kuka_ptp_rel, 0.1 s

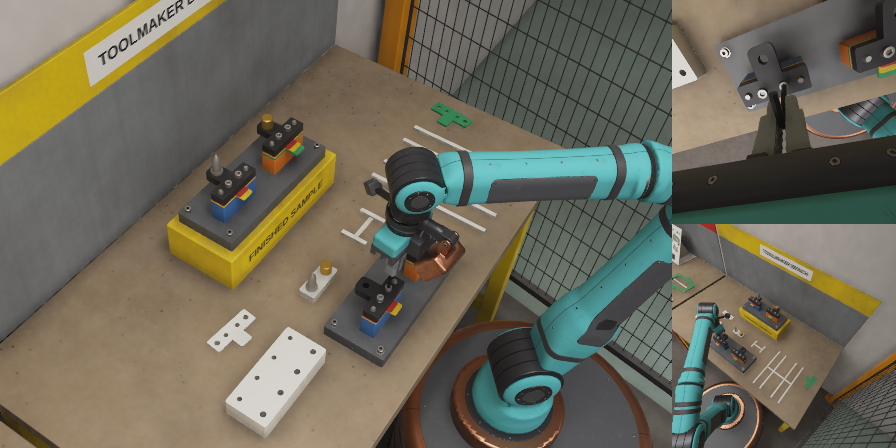R joints -31 -26 116 -1 88 -135, 348 166 165, 3 -1 -100, -25 -97 0, 6. Camera 147 1043 1292, 22 -62 -76, -91 -41 7

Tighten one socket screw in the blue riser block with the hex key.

PTP_REL {A1 -0.06, A2 0.02, A3 0.03, A4 0.00, A5 -0.05, A6 0.06}
GRIP(0.0)
